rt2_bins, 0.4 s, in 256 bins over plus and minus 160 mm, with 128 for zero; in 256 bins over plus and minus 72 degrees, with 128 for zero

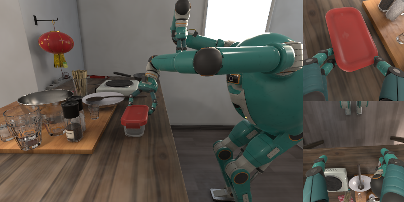R 439 -24 260, 0 0 -100, 0 100 0, 126, tips 0 -75 146, 12 74 147, -12 74 147. L 632 193 60, 30 54 -79, 91 -40 7, 78, tips 0 52 145, 12 -52 147, -12 -36 146. Camera 593 879 345, -1 -94 -34, -100 1 1

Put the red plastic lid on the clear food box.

0 128 128 128 128 128 128 0 128 128 128 128 128 128 128 128 128 128 127 126 129 126 129 127 128 128 128 128 128 128 128 128 128
